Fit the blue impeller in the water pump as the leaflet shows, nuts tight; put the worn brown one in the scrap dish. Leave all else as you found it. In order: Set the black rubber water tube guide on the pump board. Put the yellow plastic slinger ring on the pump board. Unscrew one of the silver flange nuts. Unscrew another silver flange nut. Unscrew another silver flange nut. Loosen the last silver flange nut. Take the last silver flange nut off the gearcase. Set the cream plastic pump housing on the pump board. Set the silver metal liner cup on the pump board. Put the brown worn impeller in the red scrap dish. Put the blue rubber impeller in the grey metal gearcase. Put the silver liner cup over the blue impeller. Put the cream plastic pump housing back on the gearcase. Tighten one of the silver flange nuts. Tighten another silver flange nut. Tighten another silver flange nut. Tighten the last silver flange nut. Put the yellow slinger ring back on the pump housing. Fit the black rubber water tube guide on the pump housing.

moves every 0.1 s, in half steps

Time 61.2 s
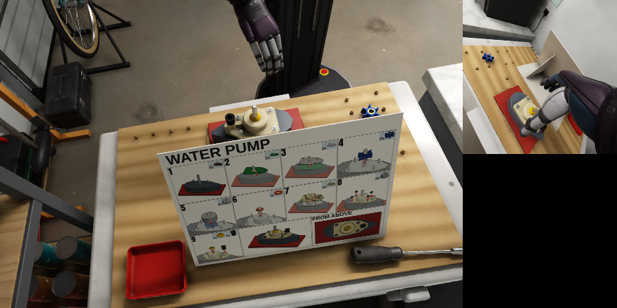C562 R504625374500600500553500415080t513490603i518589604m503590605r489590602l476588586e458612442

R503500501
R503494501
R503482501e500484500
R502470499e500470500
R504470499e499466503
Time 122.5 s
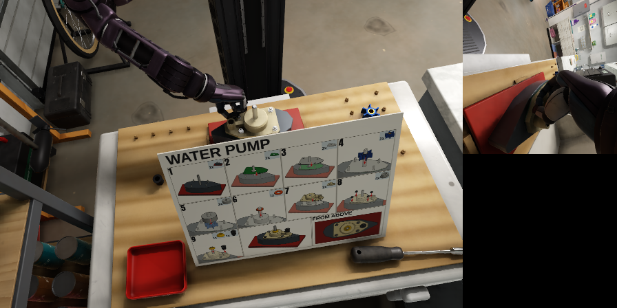C562 R485665360522590463586500551000t515535589i516544591m505537555r492536549l482534544e408609403

R485502483m500500498r500500498l500501499
R488502503i501494497
R496502526l500501499
R515502541
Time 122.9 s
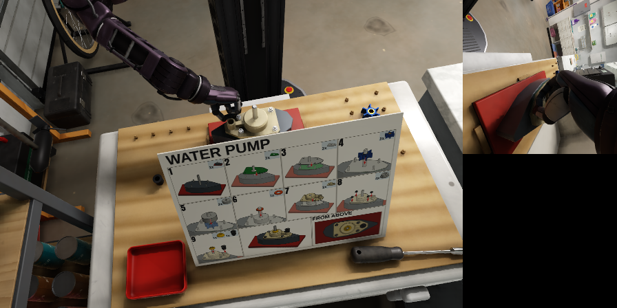C562 R482666361522590462586500551000t515535590i516543592m505537553r492536547l482535543e407607405

R533498538
R539498511e513508483
R531500484t500501499i501497498m500500501r500500501l500500501
R514500471m500500502r500500502l500499502
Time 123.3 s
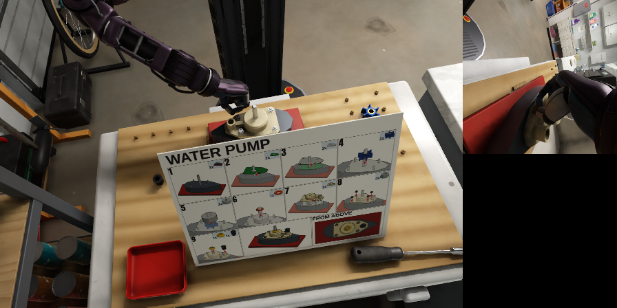C562 R488665363522590462586500551000t515535590i516543592m505537553r492536547l482535543e408608403

R496500478m500500503r500499503
R488500479m500500503l501499502
R486502477t499503499i501495498m500500501r499500500l501500500
R484502475m500500499r500501499
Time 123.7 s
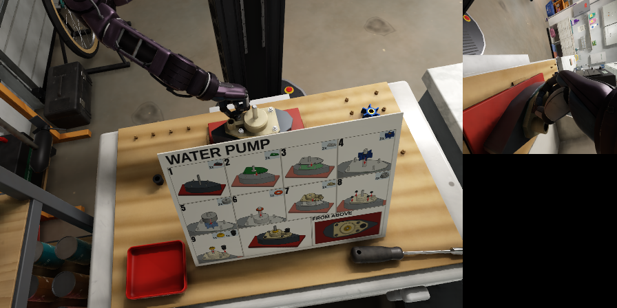C562 R487665361522590462586500551000t517535589i517544591m505537556r492535550l482534545e409608402

R484504477m500500498r500501498l500501498
R484504479i499493497m500500498
R485504489i499495498m500500498
R489502511r500500499
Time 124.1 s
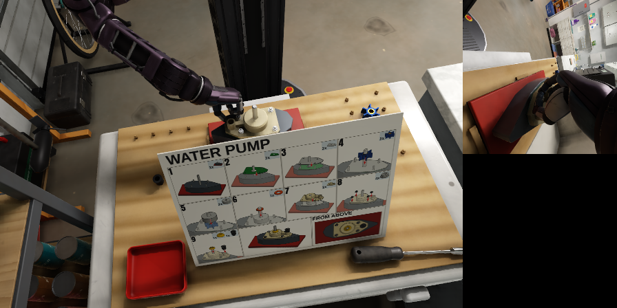C562 R483665359522590462586500551000t515534589i517542591m505537554r492536548l482535543e408607403

R494502529
R513502543t501504498i500495497
R533498538
R541498511
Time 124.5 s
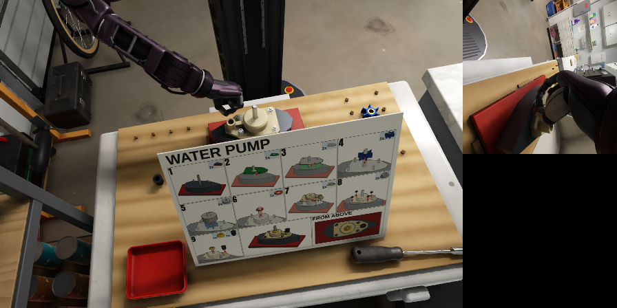C562 R485666365522590462586500551000t515534590i518542591m505537553r492536547l482535543e406606405

R533498484t500502499i499497498
R512500473t500501500i499498499m500500501r500500501l500499501
R496500476m500500503r500500502l500499502
R486500479t499502499i500497498r500499503
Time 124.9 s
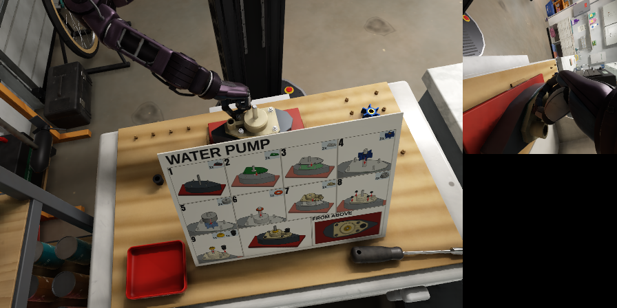C562 R488665362522590462586500551000t516534589i516543592m505537554r492536548l482534544e409608402

R486502477t499503498i501495497m500500501r500500501
R484502475i501495497m500500499r500500499l500501499
R486504477i501494497m500500498
R484504479r500501498
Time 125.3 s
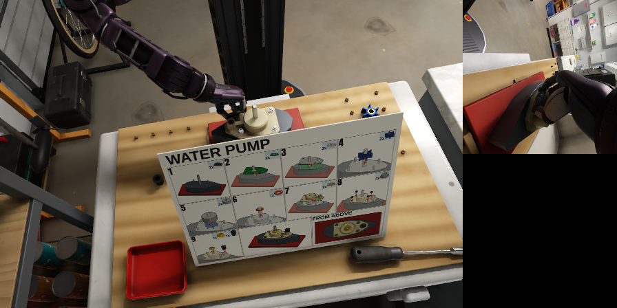C562 R485665360522590463586500551000t515535589i518543591m505537554r492535549l481535544e408608403

R485502487i500495498l500500499
R482502499m500500499
R477502510t500504499
R479500514i499495498
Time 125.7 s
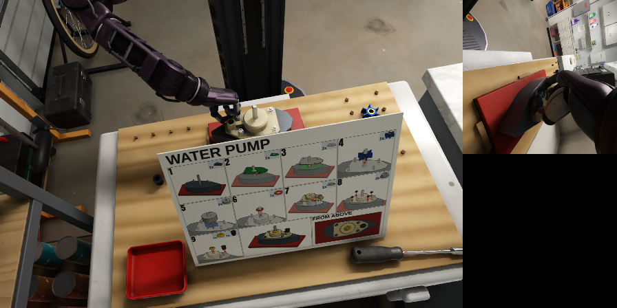C562 R481666359522590462586500551000t515534589i518542591m506537553r492536547l481535543e407606405

R489498511
hold
R502500502t501501500i501498499m500500501l501500500
Rm500500502r500499501l501500501
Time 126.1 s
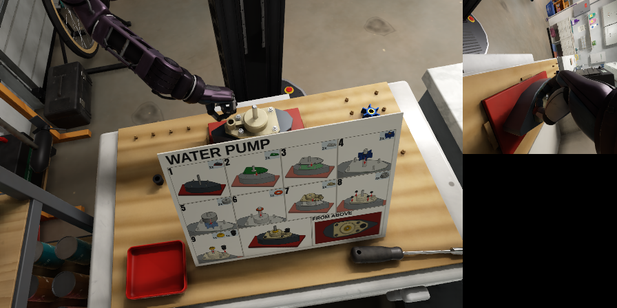C562 R479665360522590462586500551000t514534590i516542592m506537553r492536547l481535543e406605406

Rm500500503r500499502l501499502
Rm500500503
R509498509i500498498r500499502l500499502
R520498521t500501499
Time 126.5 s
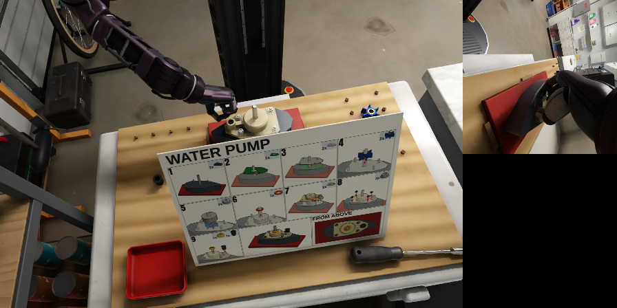C562 R480666360522590462586500551000t515534590i517542592m506537556r492535550l482534545e406605406

R532498530
R538500531
R539500515
R535500491
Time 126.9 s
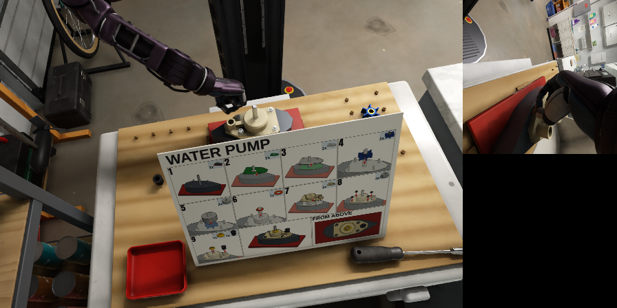C562 R486666365522590462586500551000t514533590i516542591m506537556r492535550l482534546e407607405

R522498474m500500501
R504500474
R491498481
R486500479t499503499i501496498
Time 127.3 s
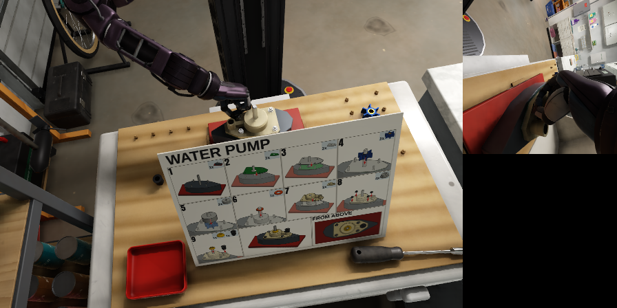C562 R487665362522590463586500551000t516535589i516543591m506537557r492535550l482534546e409609403

R486502477m500500498r499501499l500501499
R484502477r499501498l500501498
R484502479i500493497
R485502481i500494497m500500498r500501498l500501498
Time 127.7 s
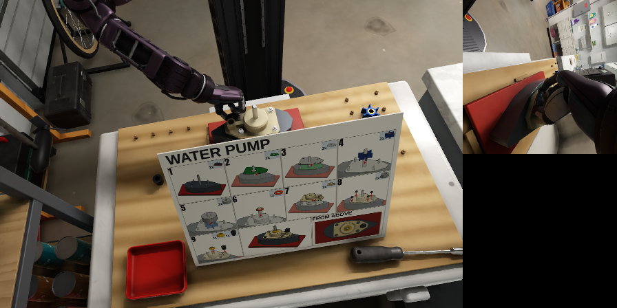C562 R484665359522590463586500551000t515535589i517543591m506537556r491535549l482535544e408608403

R488502499t500503499m500500498r500501498
R492502521m500500498
R503500540m500501498
R523498544t500504499i499495498
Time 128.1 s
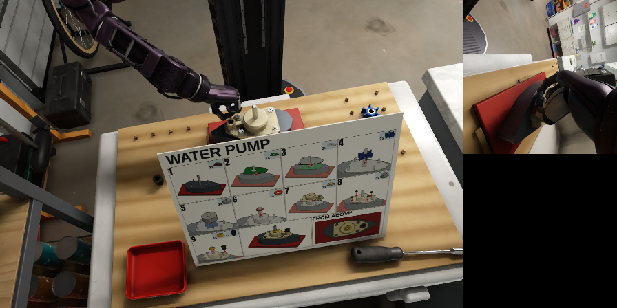C562 R482665362522590462586500551000t515534589i518542591m506537553r491536547l481535543e406606405

R536498525
R538500497
R524500476t501502499i500497498m500499501r500500501
R506500473t501501499i501498498m500499503r500499502l501499502
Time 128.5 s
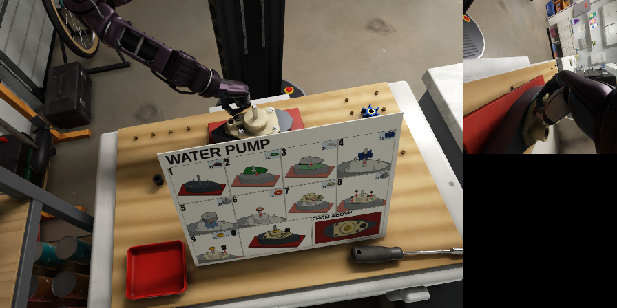C562 R488665363522590462586500551000t514534590i516542592m506538553r491536547l481535543e408609403

R491498481
R486500479t499503498i501496497r500499502
R484502477m500500499r500500499
R484502475t499502499l500500499
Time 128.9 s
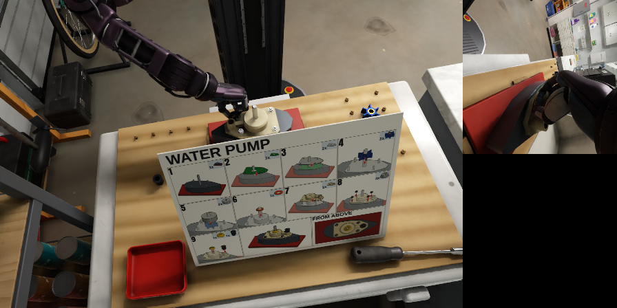C562 R486665361522590463586500551000t516535589i517544591m506537555r491535549l482534545e408609403

R484502479i501493497
R487502483t500503499i501495498m500501499r500501499
R488502499i500495498r500501499l500501499
R490500525
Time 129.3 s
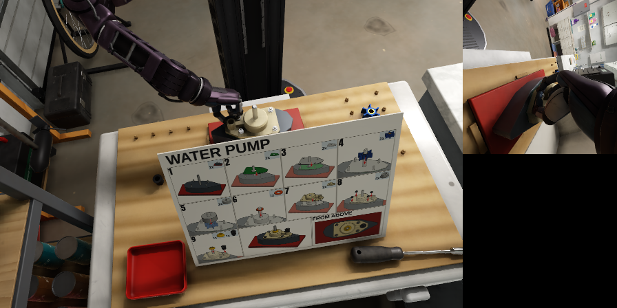C562 R483665358522590462586500551000t515534589i519542591m506538553r492536548l482535544e408608404

R503500542t501504499i499495498m500500499
R523498544
R538498523
R538500495t500503499i498498498
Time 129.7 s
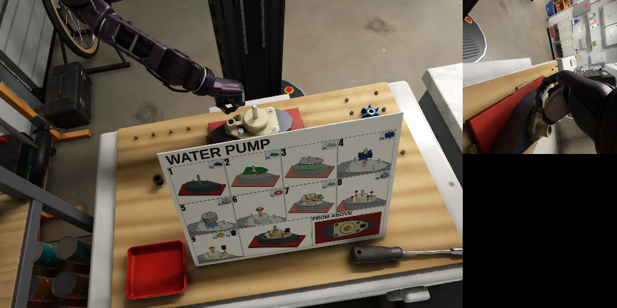C562 R486665365522590462586500551000t515534590i519541591m506538553r492536547l482535543e407607405

R522500476t500501499i498499499m500499502r500499501l501499501
R504500474m500499503r500499502l501499502
R491498481m500499503
R486500479t499503499i501496497m500500502r500500502e500494498
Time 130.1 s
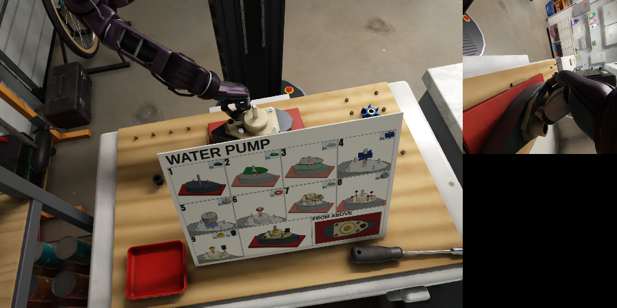C562 R488665362522590463586500551000t516535589i517543592m506537555r492535549l482534545e409609403

R484502477i501495497m500501500r500500499l500500499e500492498
R484502475m500501498
R484502479i500493497r500501498
R487502485i499495498m500500498l500501499
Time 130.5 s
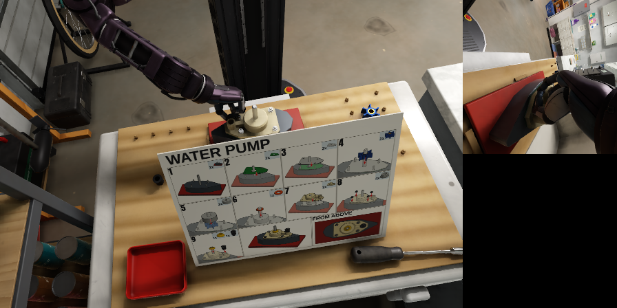C562 R484665359522590462586500551000t515535589i519543591m506538554r492535548l482534544e408608403

R488502503
R490500527t501504498r500500499
R501500542i499495497
R523498544
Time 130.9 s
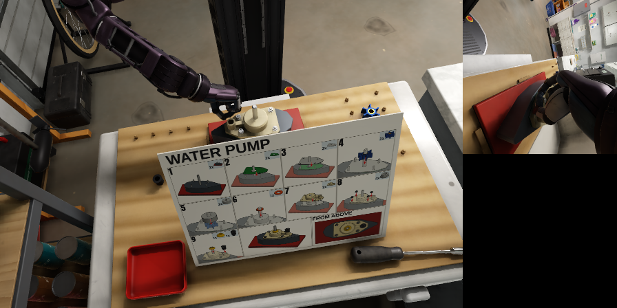C562 R482665362522590462586500551000t514534589i517542591m506538553r492536547l482535543e406606405

R538498525i500495497
R538500495t500502499i500497498
R522500476t501501500i501498499m500500501r500500501l500499501
R504500474m500499502r500499502l500499502
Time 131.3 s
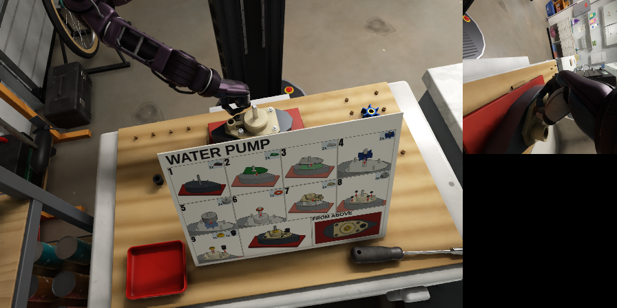C562 R488665363522590462586500551000t514534589i516542591m506538553r492536547l482535543e408608403

R491498481m500499503r500499503
R486500479t499503498i500496497
R486502477i500495497m500501500r500501500l501500500
R484502477m500501498r500501498l500500499
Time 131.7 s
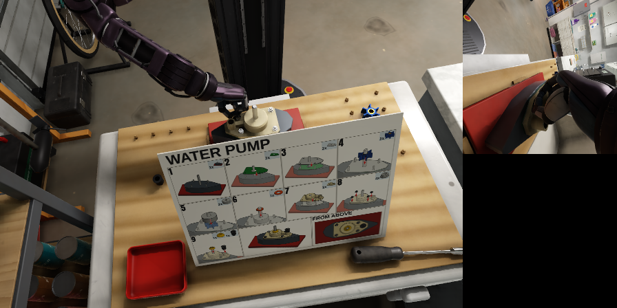C562 R486665361522590463586500551000t516535589i516544591m506537556r492535550l482534545e408608403

R484502479t499502499i501493497l500501498
R485502483i501494498m500500498
R488500499i500495498r499500499
R490500525t500504499
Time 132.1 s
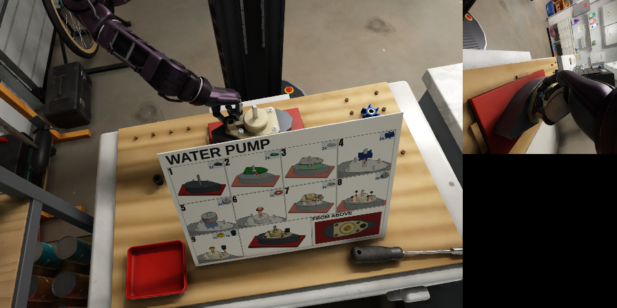C562 R483665358522590462586500551000t515534589i518542591m506538553r492536548l481535543e408608404

R503498542t501505499i499496498
R523498544
R538498523i500495497
R538500495t501502499i500497498r500501499
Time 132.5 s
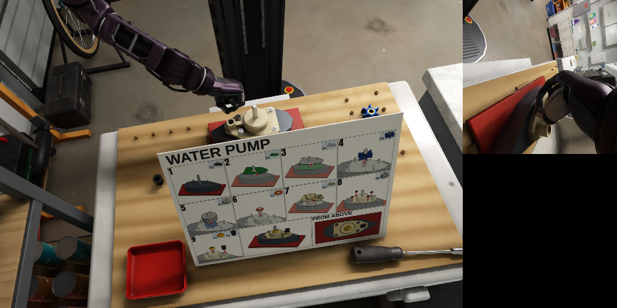C562 R486665365522590462586500551000t514534590i516542592m506537553r491536547l481535543e407607405

R524500476t500501499i500498498m500500501r500500501l501499501
R504500474t501501499m500500502r500499502l501499502
R491500481t501501499m500500503r500499503
R486500479t500502499i501496498
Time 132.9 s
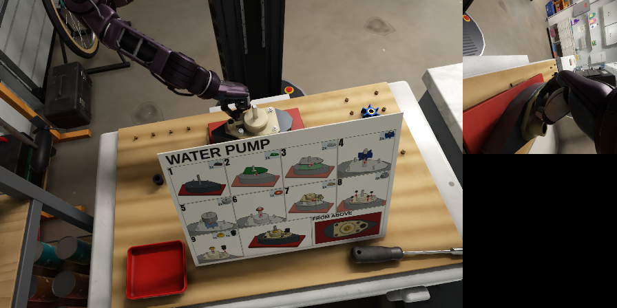C562 R487665362522590463586500551000t516535589i516544591m506537555r491535549l482534545e409609403

R486502477i501495498m499500500r500500499l500500499
R482502475t499502499m500500498r500501498
R482502479i501493497
R483502481i501494498r500501498l500501499
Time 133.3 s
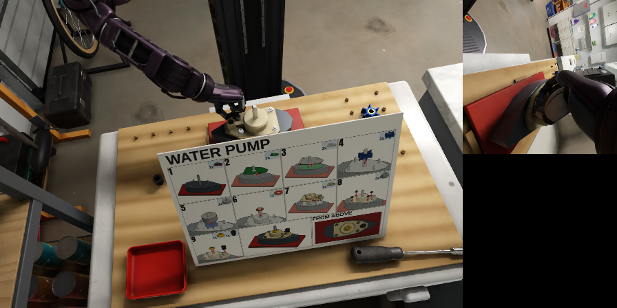C562 R484665360522590463586500551000t515535589i517543591m505537554r491536548l482534544e408608403

R483502491t500503499m500500499
R478502506
R479500514
R485498513t501505498i500495497
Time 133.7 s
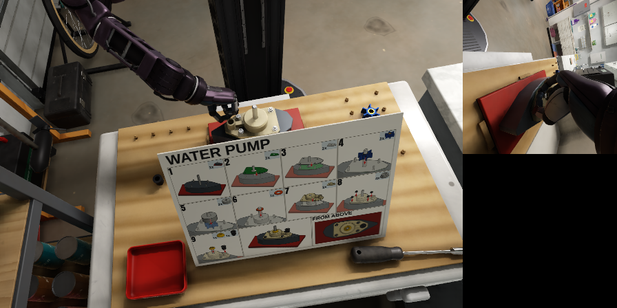C562 R480665359522590462586500551000t515534590i517542591m505537553r491536547l481535543e406606406

hold
Rt500502499i499498498
Rt500501500i498499499m500500501r500499501l501499501
Rm500500502r500499502l501499502
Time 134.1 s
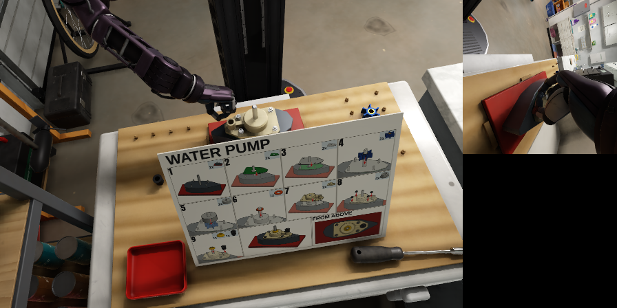C562 R479665360522590462586500551000t514534590i517543591m505537553r491536547l482535543e406605406

Ri500498499m500500503r500499503
R504500504t500501499
R513500515m500500502l500500501
R526500528r500500501
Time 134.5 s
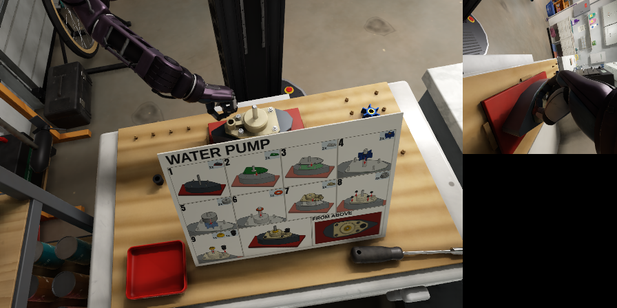C562 R480665361522590462586500551000t514534590i516543592m505537556r491535550l482534545e406605406

R537498533
R542498525
R538498501
R531500480
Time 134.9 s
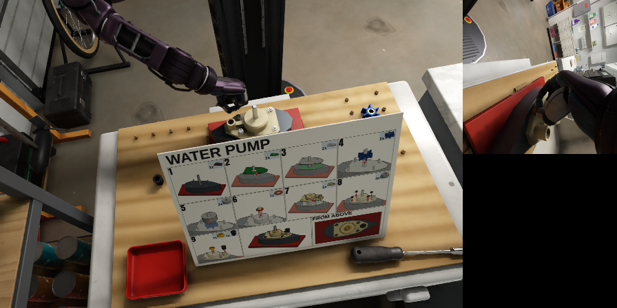C562 R487665365522590462586500551000t514533590i516543592m505537557r492535551l482534545e407607405

R512500473
R496500478
R489500481t500502500i501497498l501500501
R486502479t500503499i501495497m500500499r500500499l501500500
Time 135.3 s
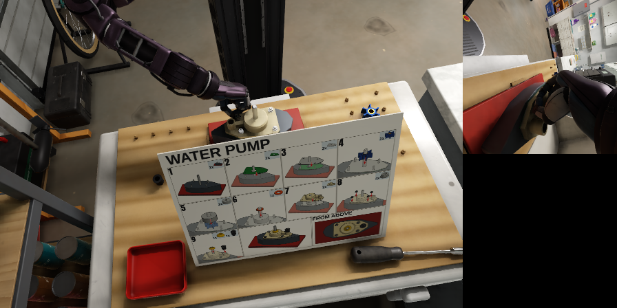C562 R487665362522590463586500551000t516535589i517544592m505537557r492535551l482534546e409609403

R484502477m500500498r500500498l500500498
R482502477
R483502481t498501500
R485502491t499503499m500500499r500501499
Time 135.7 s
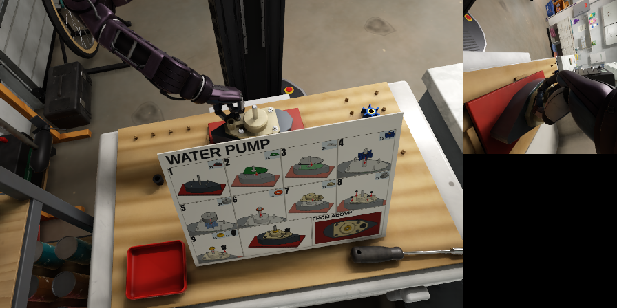C562 R484665359522590462586500551000t515534589i518542591m505537555r492535549l482534544e408609403

R489502513m500500499r500501499l500501499
R495500534m500500498r500501499
R513498545t501504498i499495497
R533498538m500501499r500500499
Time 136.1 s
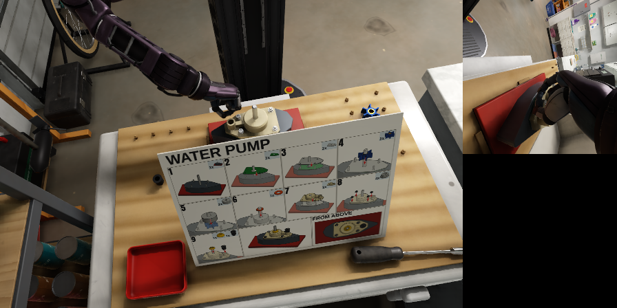C562 R483665363522590462586500551000t514534589i517542591m505537553r492536548l481535543e406606406

R541498511
R533500484t501502500i501497499m500500501
R512500473t501501500i501498499m500499502r500499502l501499501e513506483
R496500476m500499503l501499502
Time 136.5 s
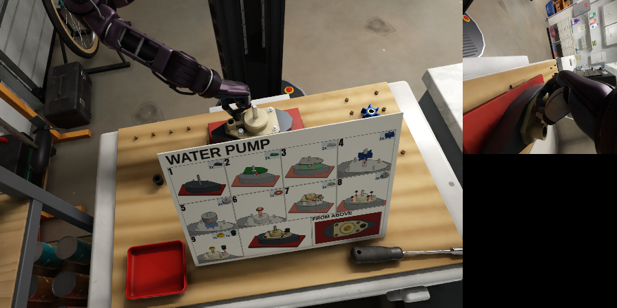C562 R488665362522590463586500551000t515534589i517543592m505537554r492536547l481535543e409609403

R487500481t500502499m500499503r500499503
R486502479t499503499i500495497m500500501r500500501
R484502477t499502499m500501499r500501499l500501499
R484502479i501494497m500500498
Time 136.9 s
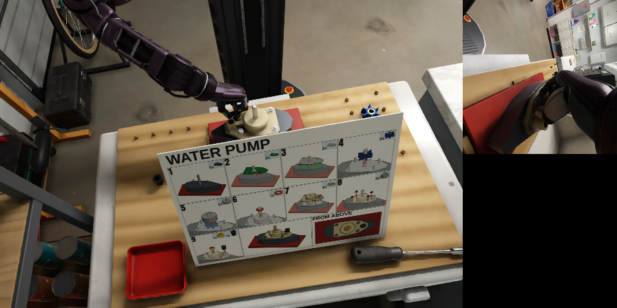C562 R486665361522590463586500551000t516535589i516544591m505537556r492535550l482534545e408608403

R484500477m500500498r500501498
R485502487m500500498l500500499
R489502513t500504498r500500499l500500499
R495500536m500501499
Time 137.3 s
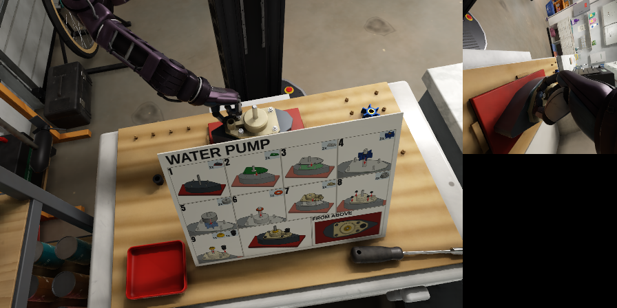C562 R482665359522590462586500551000t515534590i519542591m505537553r492536548l482535543e407607404

R513496545
R533498538
R539500509
R533500484t500502500i498498499m500500501l500500501
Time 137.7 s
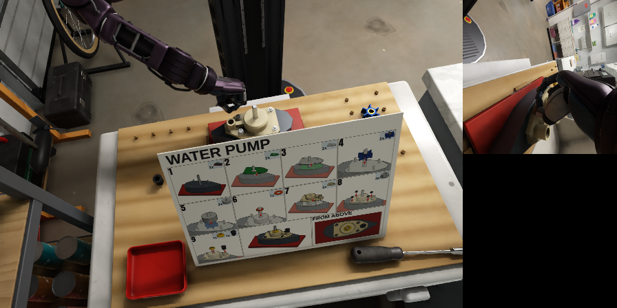C562 R487665365522590462586500551000t515534589i519542591m505538553r492536547l482535543e407607405

R512500473t500501500m500499502r500500501l501499502
R496498478m500499503r500499502
R489500481t500502499i500497498m500499503r500499503l501499502
R486502479t499503498i501495497m500500501r500500501l500500501
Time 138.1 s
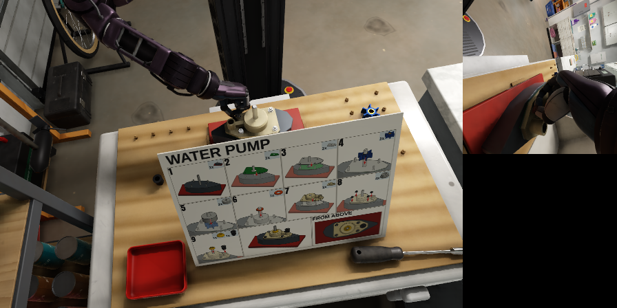C562 R487665362522590462586500551000t516535589i516543592m505537555r492535549l482534545e409609403

R484502477m500501499r500501499l500501499
R486500479i501494497m500500498
R487500485i500495498m500500498r499500498
R487500493m500500498r499500498l500500499
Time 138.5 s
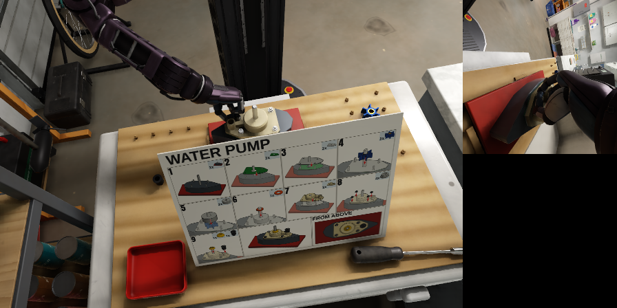C562 R484665359522590462586500551000t514534589i518542591m505537554r492536548l482535544e408608403

R489502515l500500499
R494500533i500496497
R513500543t501505498i500495497
R531498538
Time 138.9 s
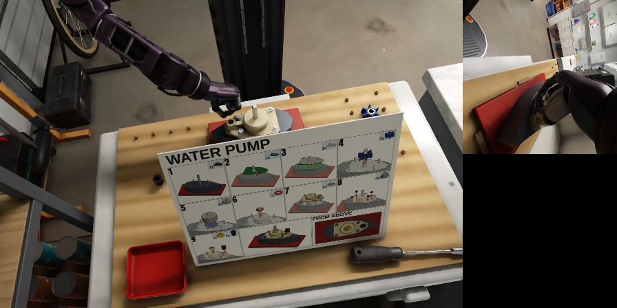C562 R483665363522590462586500551000t514534589i517542591m505538553r491536547l482535543e406606406

R539500511t501502500i500498499r500501500
R533500484t501501500m500500502r500500501l500500501
R514500473m500500503r500499502l501499502
R496498478i500498498r500499503
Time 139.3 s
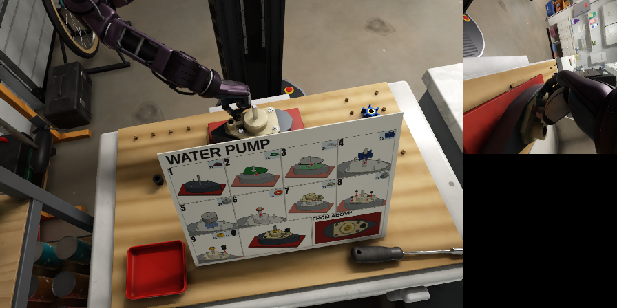C562 R488665362522590463586500551000t515534589i517543592m505537554r491536548l482535544e409609403

R487500481t499502499i500497498m500499502l501499502
R486502479t500503498i501495497m500499500r500500501l500500501
R482502475i501494497m500500499r500501498l500501499
R478502474i501494497m500500498
